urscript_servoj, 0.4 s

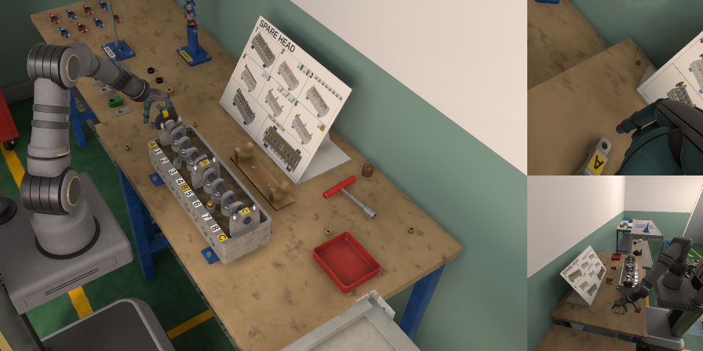R joints -50 29 -5 106 -54 29 91, 444 300 37, 0 0 -100, 100 0 0, 54, tips 13 -6 105, 13 86 105, 5 36 62. Torso joints 486. Base. Camera -20 -934 1101, 39 58 -72, 84 -55 2
servoj([-0.8757, 0.5040, -0.0875, 1.8483, -0.9493, 0.5148, 1.5908])
rq_move(83)
set_thumb([0.013, -0.006, 0.105])
set_index([0.013, 0.086, 0.105])
set_middle([0.005, 0.036, 0.062])
set_torso([0.486])
set_base([0.000, 0.000, 0.0000])

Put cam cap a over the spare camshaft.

servoj([-0.9055, 0.5568, -0.1195, 1.8481, -0.9975, 0.4749, 1.6660])
rq_move(96)
set_thumb([0.013, -0.005, 0.105])
set_index([0.013, 0.084, 0.105])
set_middle([0.005, 0.036, 0.063])
set_base([0.000, 0.000, -0.0001])
